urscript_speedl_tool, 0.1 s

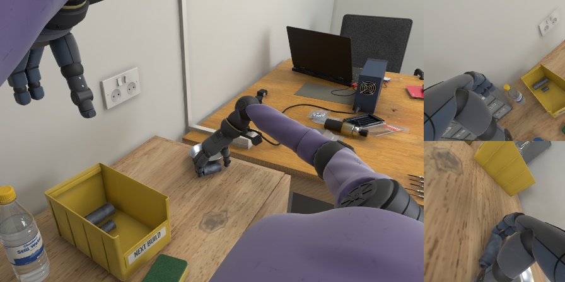R -6 571 857, -9 98 19, -90 0 -43, 75, tips 16 -5 105, 26 86 106, 7 86 106. L -186 158 386, 0 100 0, 86 0 -50, 83, tips 17 11 104, 26 -92 107, 7 -92 107. Camera 591, -1 49 87, 100 1 0

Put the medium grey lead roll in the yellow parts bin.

speedl(in_tool([-0.007, 0.004, 0.001, 0.00, 0.00, 0.00]), a=5) # right
rq_move(70) # right
set_thumb([-0.001, 0.119, 0.000]) # right
set_index([0.000, -0.113, -0.002]) # right
set_middle([0.000, -0.121, 0.002]) # right
speedl(in_tool([0.000, 0.000, 0.000, 0.00, 0.00, 0.00]), a=5) # left
rq_move(0) # left
set_thumb([0.000, 0.000, 0.000]) # left
set_index([0.000, 0.000, 0.000]) # left
set_middle([0.000, 0.000, 0.000]) # left
